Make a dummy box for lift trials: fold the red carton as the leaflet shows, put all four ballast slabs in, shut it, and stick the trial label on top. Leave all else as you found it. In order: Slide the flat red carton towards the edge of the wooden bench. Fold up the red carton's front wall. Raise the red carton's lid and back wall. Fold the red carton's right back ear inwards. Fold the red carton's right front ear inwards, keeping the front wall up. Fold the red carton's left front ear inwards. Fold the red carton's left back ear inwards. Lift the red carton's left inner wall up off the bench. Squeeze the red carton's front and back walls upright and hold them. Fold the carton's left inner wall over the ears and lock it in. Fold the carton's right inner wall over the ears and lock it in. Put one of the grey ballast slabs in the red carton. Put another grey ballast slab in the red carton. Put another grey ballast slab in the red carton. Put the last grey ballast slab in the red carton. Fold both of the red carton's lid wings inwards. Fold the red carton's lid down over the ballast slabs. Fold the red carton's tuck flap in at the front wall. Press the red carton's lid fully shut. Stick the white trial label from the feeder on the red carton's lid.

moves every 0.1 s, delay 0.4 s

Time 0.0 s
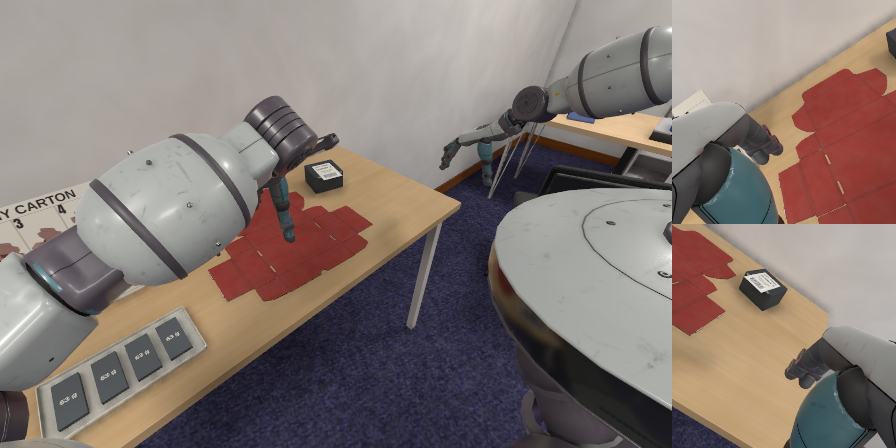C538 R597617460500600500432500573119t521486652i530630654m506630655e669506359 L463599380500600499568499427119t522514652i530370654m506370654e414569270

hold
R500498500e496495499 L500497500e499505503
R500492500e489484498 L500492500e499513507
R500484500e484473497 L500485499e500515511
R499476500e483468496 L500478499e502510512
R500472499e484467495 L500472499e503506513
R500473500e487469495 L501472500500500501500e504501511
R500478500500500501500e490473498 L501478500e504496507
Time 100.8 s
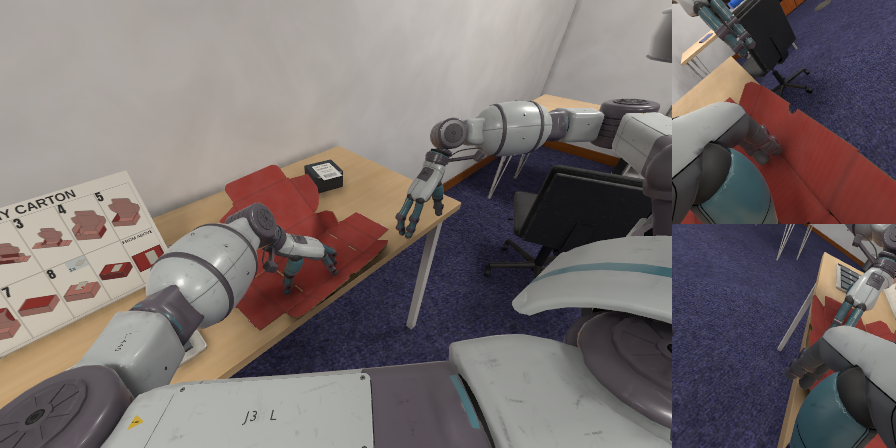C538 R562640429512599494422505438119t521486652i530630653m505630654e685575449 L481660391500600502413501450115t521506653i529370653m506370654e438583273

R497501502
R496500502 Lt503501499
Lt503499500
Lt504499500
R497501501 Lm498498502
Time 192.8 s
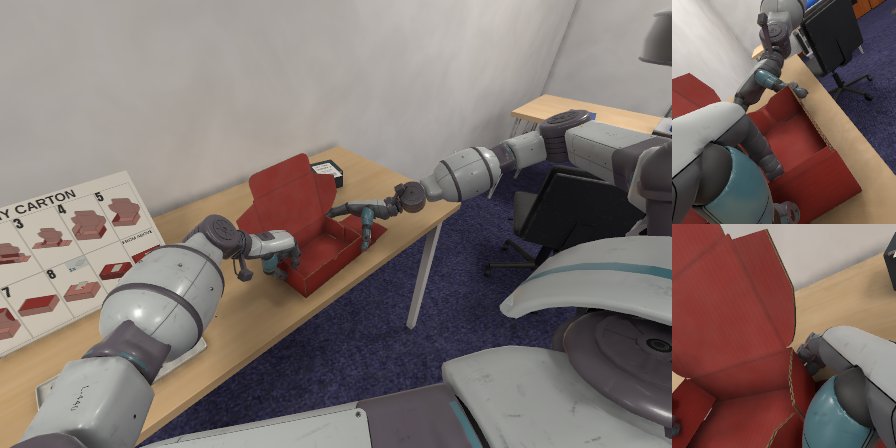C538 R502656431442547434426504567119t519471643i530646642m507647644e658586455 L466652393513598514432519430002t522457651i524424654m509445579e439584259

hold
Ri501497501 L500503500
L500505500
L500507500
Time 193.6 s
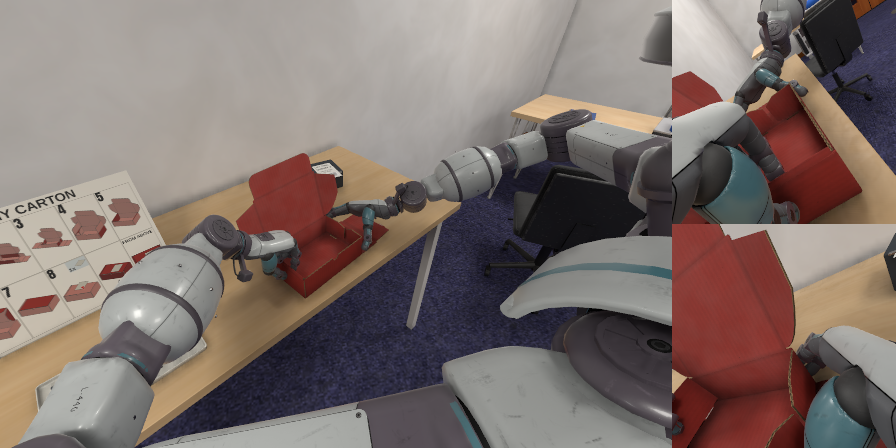C538 R503656431442547433426504567119t519472642i530645642m507647644e659586455 L466652392513598514432519430002t522457651i524424654m509445579e439584259

L501516501
Rt500502502 L501518501
Rt501503502 L501519501
hold
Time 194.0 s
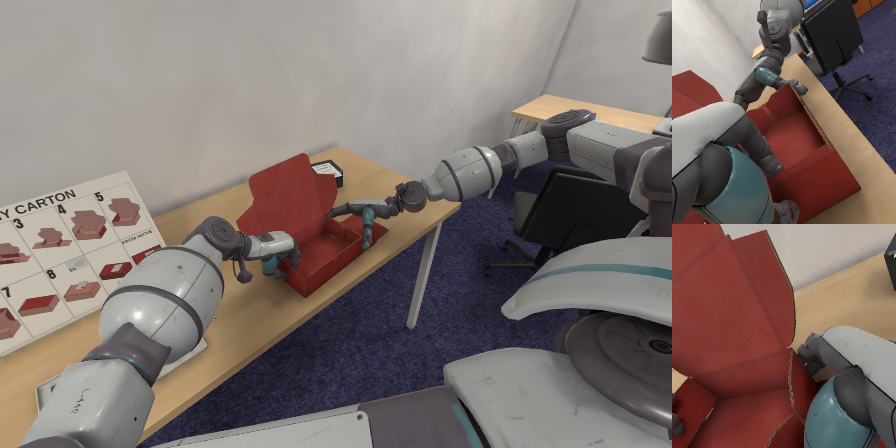C538 R503655431442547433426504567119t519472642i530645642m507647644e659586455 L466653392513598514432519429000t522455650i524425654m509445579e439585259

Ri501495502 L502518502
hold
R498501500t500503501
hold
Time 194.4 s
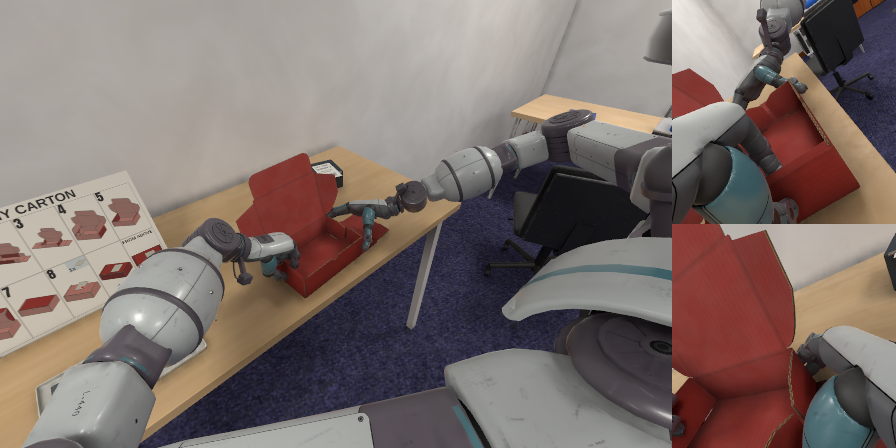C538 R503655431442547433426504567119t519472643i530645642m507647644e659586455 L466654392513598515432520429000t522454650i525426653m509444578e439585259

L502519502t501486496i502516494
Rt500503501i501495503 Lt501489497i501513495
L502520502t501491498i501511496
Rt500504501i501494503 Lt501492498i501509497
L501520501t501492498i501508498m500500501
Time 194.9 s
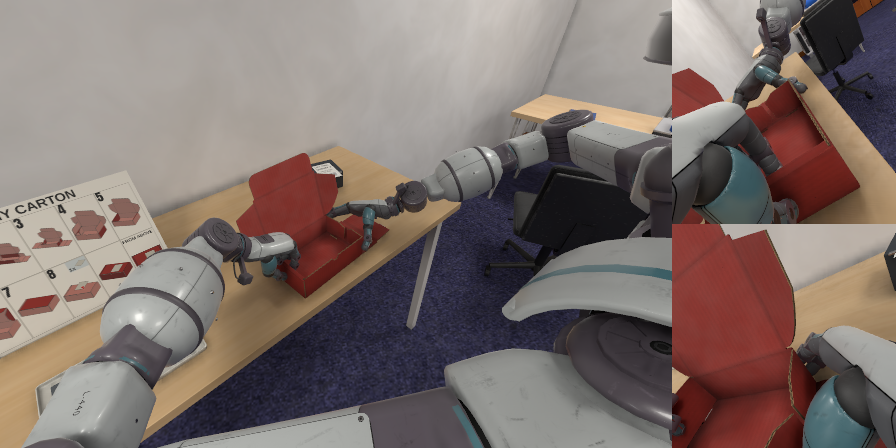C538 R503655430442547433426504567119t519473643i530645642m507647644e659586455 L466654392513598515432519429000t522454650i525427653m509444578e439585259

L501521501t501492498i501507498
Lt501493499i501506499
Rt500504502
Ri501493503 Li501505499
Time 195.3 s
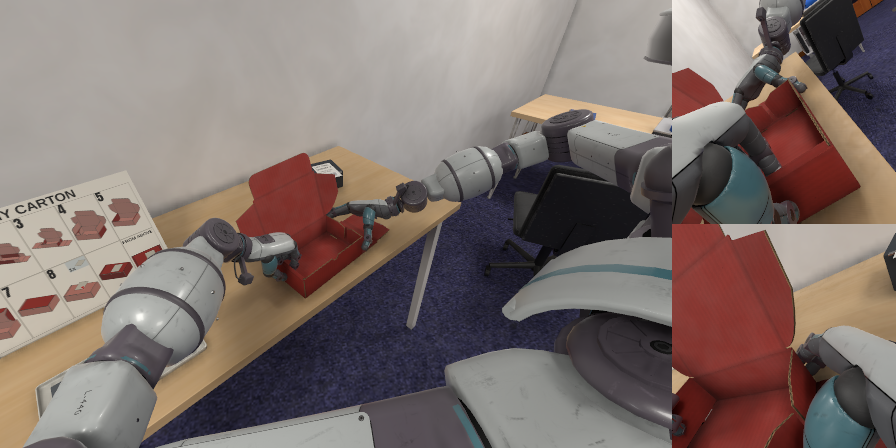C538 R503655430442547433426504567119t519473643i530645643m507647644e659586455 L466654392513598515432519430000t522456651i525428652m509444577e439586259

hold
Rt500505502m500501500
Lt500492498
Li500503499
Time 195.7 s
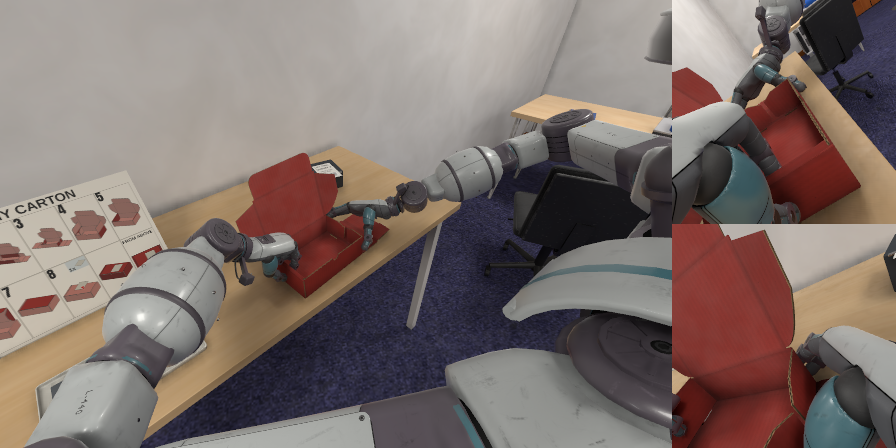C538 R503655430442547434426504567119t520474643i530645643m507647644e659586455 L466654393512598515432519430001t522458651i525429652m509443576e439586259

Rm500499500
Rt499506503i500493503 L500521500
hold
L500522500
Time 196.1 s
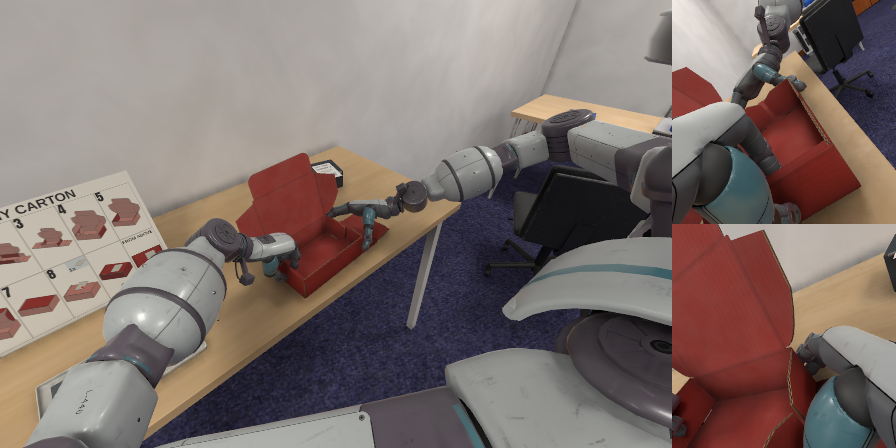C538 R503655430442547433426504567119t520473643i530645643m507648644e659586455 L466654393512598515432519430001t522458652i525430652m509443575e439586259

hold
hold
Rt499506502
Ri500493503
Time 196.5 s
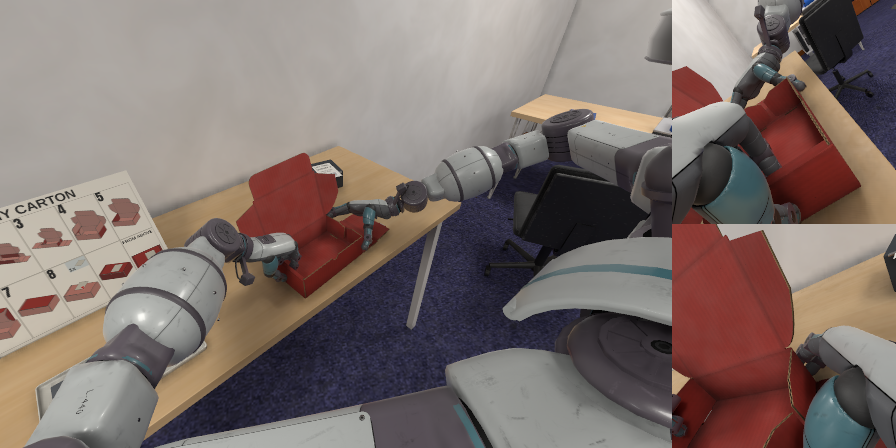C538 R503655430442547433426504567119t520474643i530645643m507647644e659586455 L466654393512598515431519430001t522458652i525430652m509443576e439586259

Ri499492503
hold
Lt500491498i500503499
Rt499506503 L500521499t501483495i502511496m500502504
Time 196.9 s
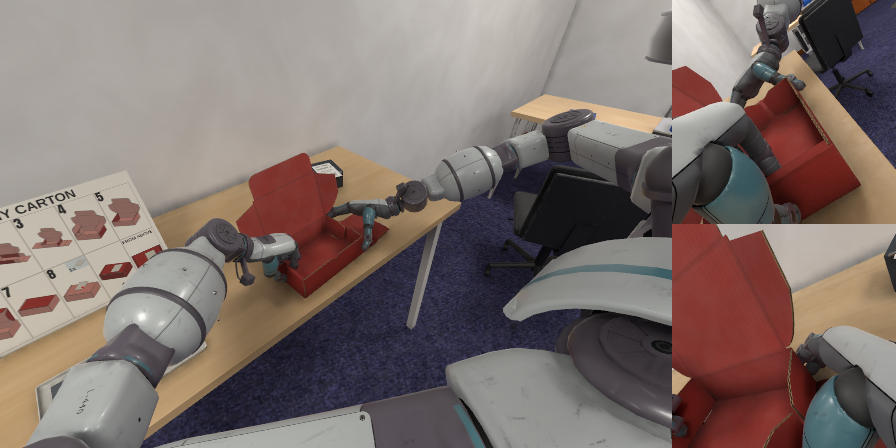C538 R503655430442547433426504567119t520474643i530645643m507647644e659586455 L466655393511598515431519430001t522458652i525431652m509443576e439586259

L500522499t502478492i503516493m500501503
L500523500t502475492i503517493
L500524500t502475491i503517493
Rt499507502
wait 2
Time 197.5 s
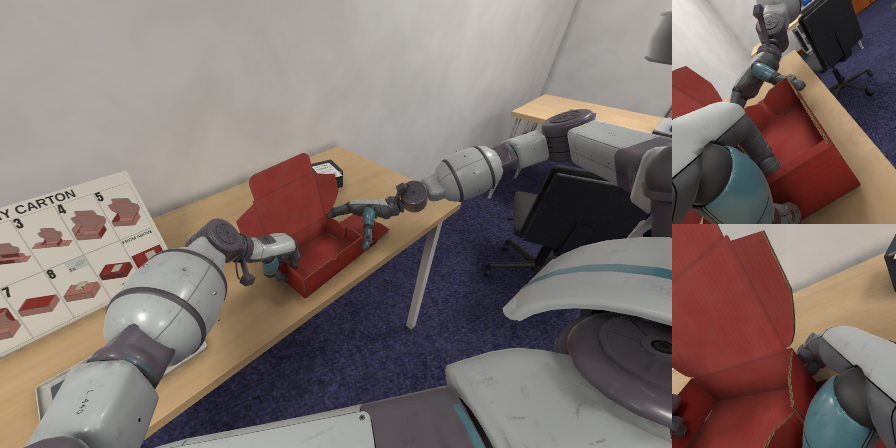C538 R503655430442547433426504567119t519474643i529645643m507647644e659586455 L466655393511598515431519430000t522458652i525433652m509443576e439586259

Ri501492503 L500526500
L500527500
L500528500
Rt499507503 L500529500
hold
Ri500492504
hold
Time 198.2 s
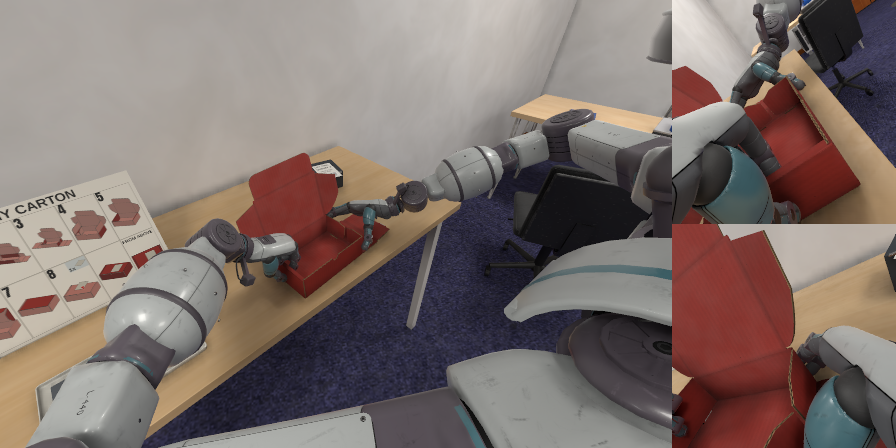C538 R503655430442547433426504567119t519474643i530645642m507647644e658586455 L466655393511598516431519430000t522457652i525433652m509443576e440586259

Ri500491504
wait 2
Ri501492503m500501499 L500526499t501481494i502511496m500501502
Rt499502500i501497500m500505496 L500523499t501486496i501507498
Rt500503500i500498499m500506495 L500520499t501489497i501504498
Ri500498499m500504497 L500518499t500491498i500502499
Rt500504501i500499499m500501499 Lt500493498i500501499
Rt499504502 L500517499t500494499i500501500e500502503
R498502503t499505502i500499500 Li500500501e500502503
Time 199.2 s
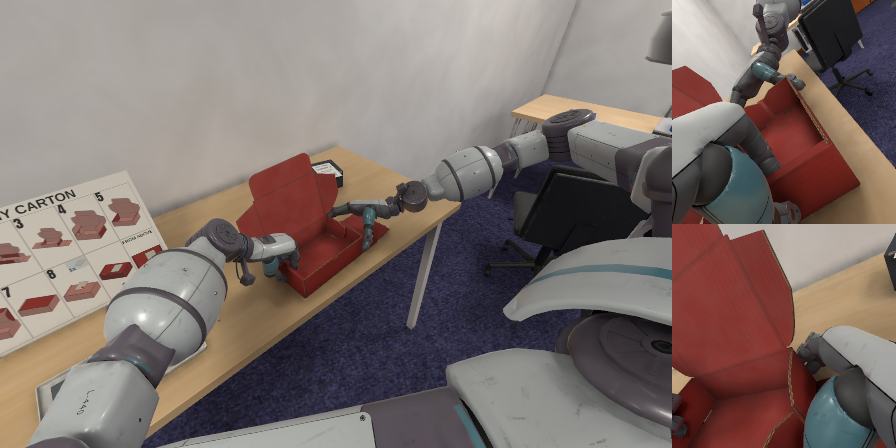C538 R503655430442547433426504567119t519474643i530645642m507649643e658586456 L466655393511598515431518430000t522457652i525432652m509443576e440586259

Rt499506502i499500500 Lt500495499i500499500
Rt500507503 Lt500495499i500499500
Rt500507503i499501500 Lt500496499
Rt500508503
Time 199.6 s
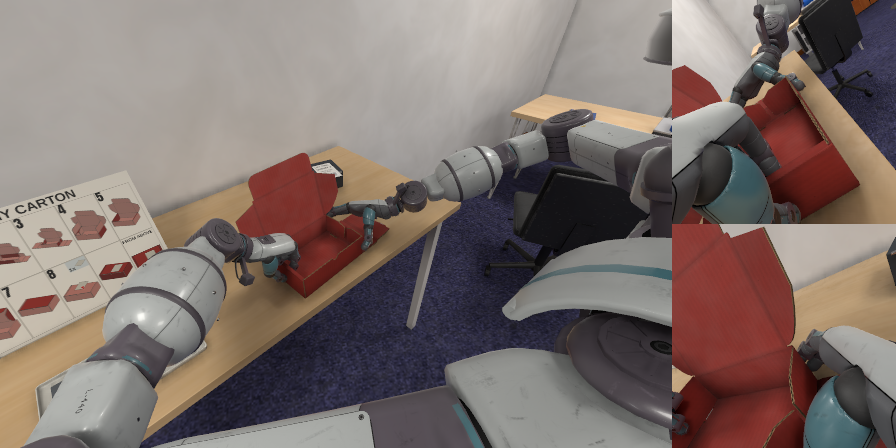C538 R503655430443547433425504567119t520475643i530647639m507653640e658586456 L466655393511598515431519430001t522458652i525431652m509443576e439586259

Ri500501500
Li500499500
hold
hold
Lt500496499
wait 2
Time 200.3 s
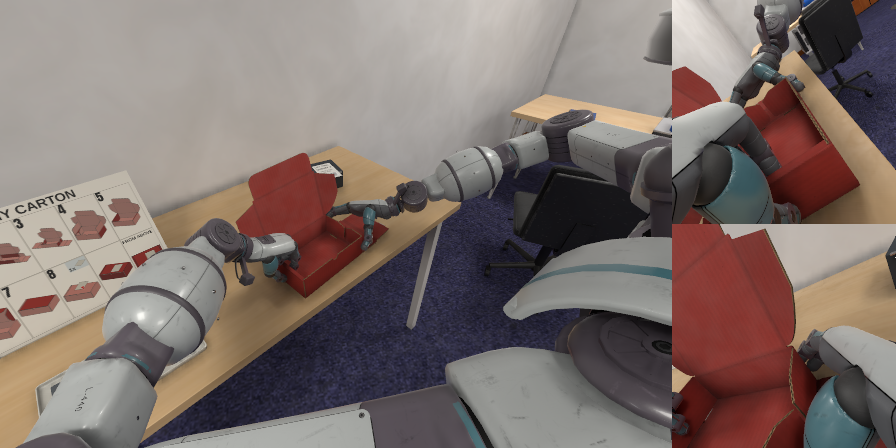C538 R503655430443547433425504567119t520477644i530649639m507653640e659586455 L466655393512598515431519430002t522458652i525429653m509443576e439585259

Ri499500500
Rt501506503
Rt501506502
hold
Rt501506502
Ri501500500
Rt500505502
hold
hold
Rt500505502
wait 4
Rt500505502
Rt500507504i500497503m500496503
Rt499503501i500500499m500500499
R498502501t501499495i500506495m499506494
Rt502499494i500509492
Rt504498495
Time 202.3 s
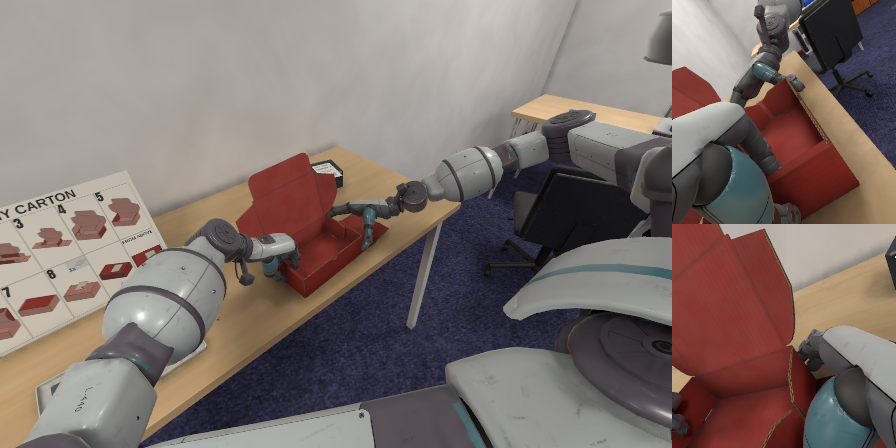C538 R503655430443547433426504567119t521477644i530650639m507653640e659586455 L466655393512598515431519430002t522459652i525429653m509443576e439585259

R498502501t508496496i500503498 L498502501500500500500
Ri500500501
Rt511495496
Rt510487492i500499501
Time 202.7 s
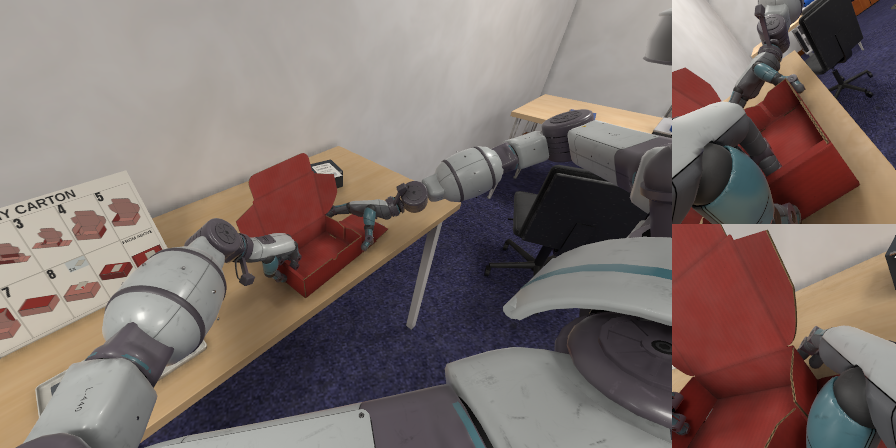C538 R503655430442547433426504567119t514480642i530656633m506657635e659586455 L466655393512598515431519430002t522459652i525429653m509443576e439585259

Rt506487491 Lm500501501
Rt505483490
Rt501489493m500499500 L501508500499500499500
R500502500t499495497i500499501 L503516498499500498500
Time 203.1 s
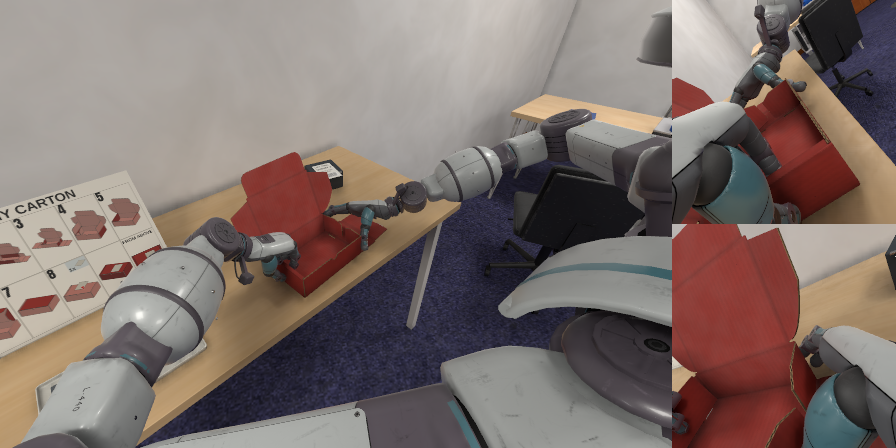C538 R503655430443547433426504567119t518474641i530658633m506658634e659586456 L465654393511598515431519430002t522458652i525428653m509443577e439585259

Rt499499499 L503520497498500497500
L503520497i500501500
Ri500498501
hold
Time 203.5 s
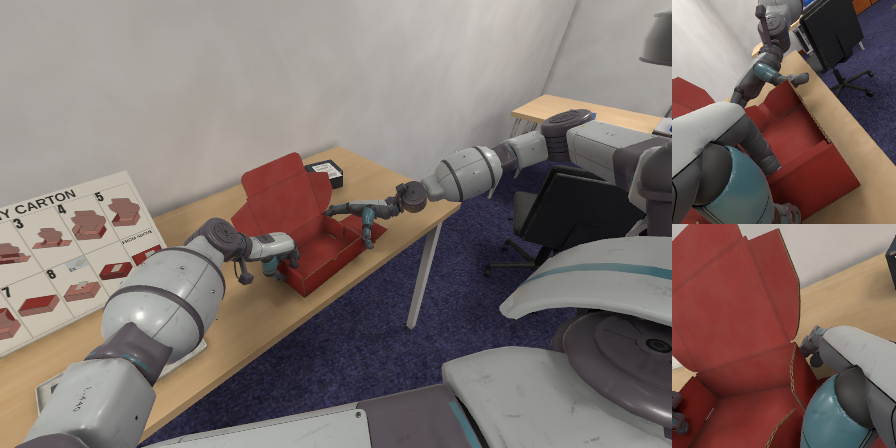C538 R503655430442547433426504567119t523459632i530657633m506657634e659586455 L466654393512598515432519429003t522459652i525428653m509444577e439585259

hold
Lt501492498i500503499m500501504
L502520497t502484495i502512496m500502505
Lt503474491i503521492
Li504521492m500501504
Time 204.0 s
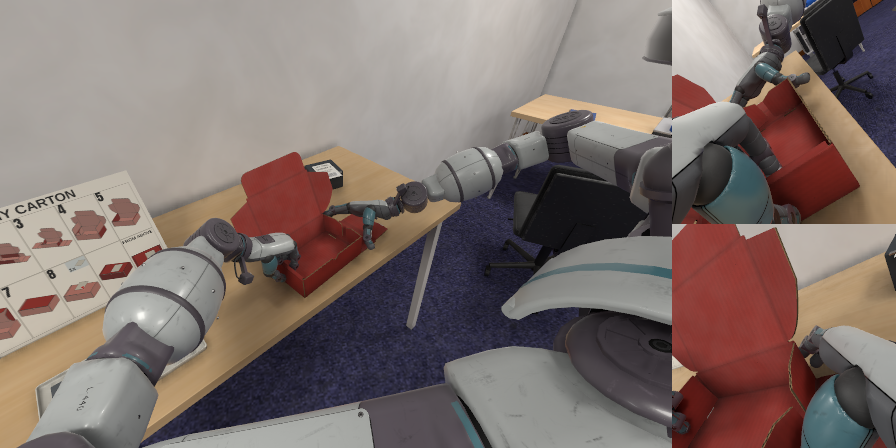C538 R503656430442547433426504567119t521459632i530657633m506657634e659586455 L466655393513598514432519429003t521459652i525428653m509443576e439586260

Ri499498501 Lt503474491m500501503
Li504520491
L502522497
L502524497
L502526497
L502528497
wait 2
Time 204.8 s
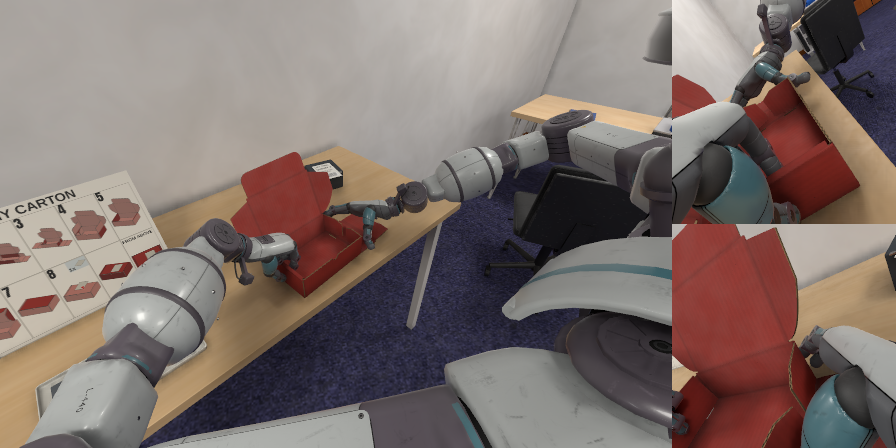C538 R503655430442547433426504567119t521459632i530657633m506657634e659586455 L466655393512598515432519429001t521458652i526430653m509443576e439586259

hold
Ri500497502 L502525497t502480493i501515494
R498502501 L501521497t501484495i500510496
L501517498t501487496i500507497
L501513498t501490497i501505498e500502501
R499502499i499497501 Lt501491498i501504499
R499502498 L501513499t501493498i500504499
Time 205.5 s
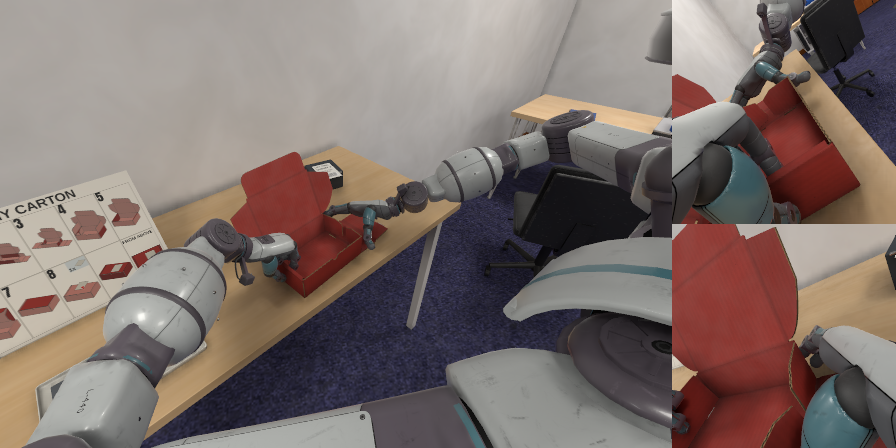C538 R503655430442547433426504567119t521459632i530657633m506657634e659586455 L466655393512598515432519429001t522458652i526430653m509443576e439586260

R500501497 Li500503499
R500501496 Lt501494498
Lt501494499i500502500
Ri500497503
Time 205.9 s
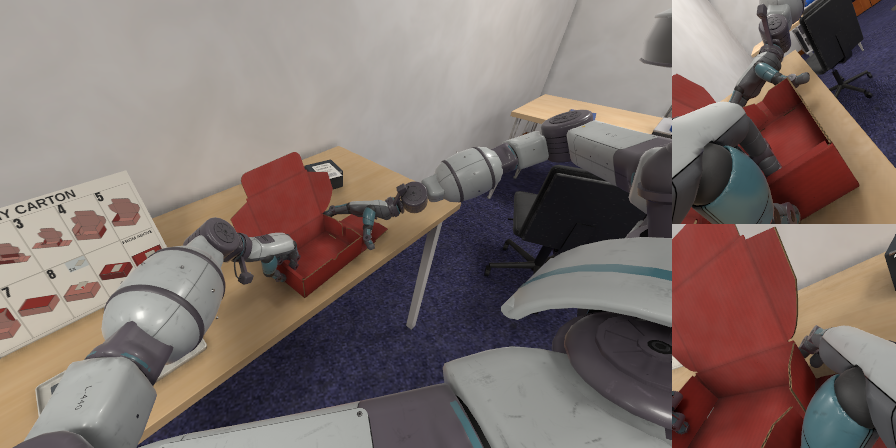C538 R503656430442547433426504567119t521459632i530657633m506657634e659586455 L466655393512598514432519429002t521458652i525429653m509443576e439585260

Lt501494499
hold
Li500501499
Ri501496503
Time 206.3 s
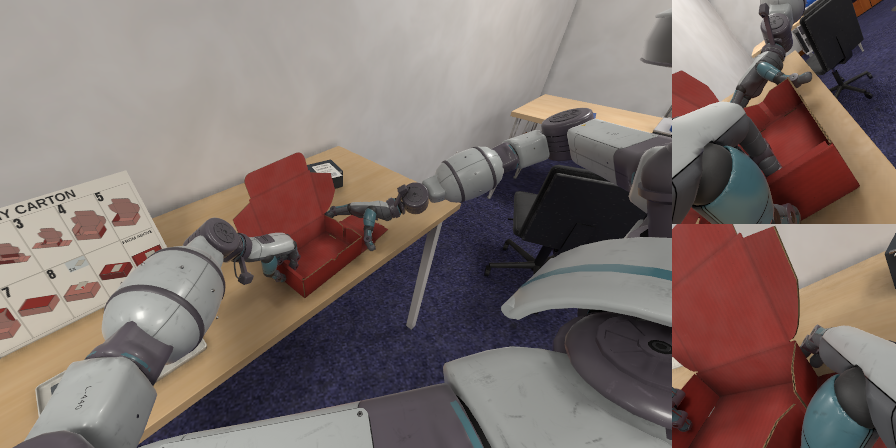C538 R504656429442547433426504567119t521459632i529657632m506657634e659585456 L466655393513598514432519429003t521459652i524429653m509443576e439585260

Lt501492498i501504499
Ri501495503 L500512498t502483495i502513496m500502505
Lt503474490i504522491m500502504
Lt503474490
Lt503473490i504523490m500501502
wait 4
